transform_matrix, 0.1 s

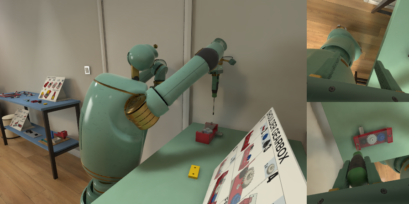R 588 -46 266, 0 -1 -100, -79 -61 0, 29. L 306 61 154, 0 0 -100, 63 -78 0, 75. Base. Camera -3 -829 399, 28 93 -22, 96 -30 -2
right matrix: 0.613 -0.790 0.004 0.588 -0.790 -0.613 -0.007 -0.046 0.008 0.002 -1.000 0.266; gripper: 0.029
left matrix: 0.776 0.631 -0.003 0.306 0.631 -0.776 0.003 0.061 0.000 -0.004 -1.000 0.154; gripper: 0.075
base: 0.000 0.000 0.000

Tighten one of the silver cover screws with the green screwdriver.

right matrix: 0.862 -0.508 0.007 0.587 -0.507 -0.862 -0.013 -0.041 0.013 0.007 -1.000 0.256; gripper: 0.020
left matrix: 0.776 0.631 -0.003 0.306 0.631 -0.776 0.003 0.061 -0.001 -0.004 -1.000 0.154
